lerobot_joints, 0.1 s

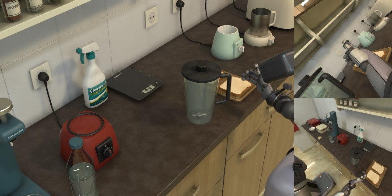R joints 154 140 40 104 -32 -13 4, 460 -464 1040, 81 51 29, 54 -84 0, 0, tips 54 80 67, 20 68 88, 4 71 94, -11 66 89. Torso joints 755. Camera -118 689 1853, 55 -60 -58, -76 -65 -4
{"j1.pos": 154.1, "j2.pos": 139.6, "j3.pos": 39.8, "j4.pos": 103.9, "j5.pos": -32.3, "j6.pos": -12.9, "j7.pos": 3.5, "grip.pos": 0, "thumb_x.pos": 53.9, "thumb_y.pos": 80.3, "thumb_z.pos": 67.1, "index_x.pos": 19.8, "index_y.pos": 67.7, "index_z.pos": 88.3, "middle_x.pos": 3.7, "middle_y.pos": 71.5, "middle_z.pos": 94.0, "ring_x.pos": -11.2, "ring_y.pos": 66.4, "ring_z.pos": 88.8, "t1.pos": 755.0}

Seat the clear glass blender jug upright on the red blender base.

{"j1.pos": 155.0, "j2.pos": 139.2, "j3.pos": 37.9, "j4.pos": 104.9, "j5.pos": -32.6, "j6.pos": -10.7, "j7.pos": 3.3, "grip.pos": 0, "thumb_x.pos": 54.1, "thumb_y.pos": 80.2, "thumb_z.pos": 67.1, "index_x.pos": 19.8, "index_y.pos": 67.2, "index_z.pos": 88.0, "middle_x.pos": 3.7, "middle_y.pos": 71.7, "middle_z.pos": 94.4, "ring_x.pos": -11.3, "ring_y.pos": 66.3, "ring_z.pos": 88.8, "t1.pos": 754.9}
